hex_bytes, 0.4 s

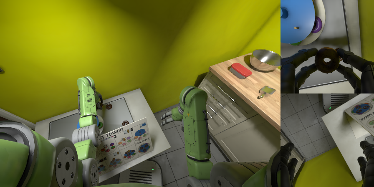R 199 598 227, 0 100 0, -100 0 8, 126, tips 18 -74 147, 18 74 147, -18 74 147, -18 -74 147. L -314 740 417, 0 100 0, -14 0 99, 37, tips 18 26 146, 18 -26 146, -18 -27 146, -18 26 146. Base. Camera 879, 0 81 58, 100 0 0

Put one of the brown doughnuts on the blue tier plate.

800800800800800800000800800800800800800800800800800800800AFE6937F080A7FB94ED3B800800800800800800800800800800800800800800800
